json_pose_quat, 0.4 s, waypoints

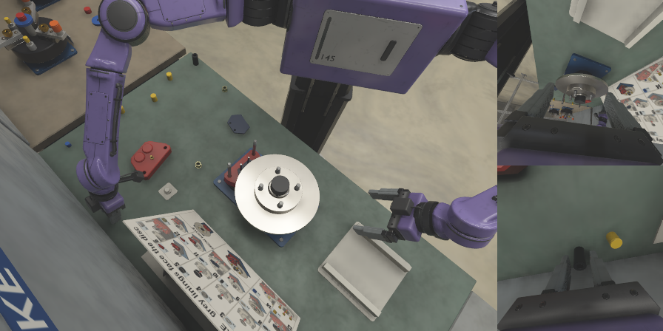R 518 -564 37, 20 -15 -97, 58 81 0, 37. L 435 102 198, -22 -60 -77, 94 -35 0, 94. Base. Camera 707 -172 888, -44 -4 -90, -18 98 5
{"right": {"position": [0.518, -0.564, 0.037], "rotation": [0.121, 0.302, 0.945, -0.040], "gripper": 0.037}, "left": {"position": [0.435, 0.102, 0.198], "rotation": [0.196, 0.771, 0.538, -0.279], "gripper": 0.094}, "base": [0.000, 0.000, 0.000]}

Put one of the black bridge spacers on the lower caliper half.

{"right": {"position": [0.519, -0.566, 0.032], "rotation": [0.122, 0.302, 0.945, -0.040]}}
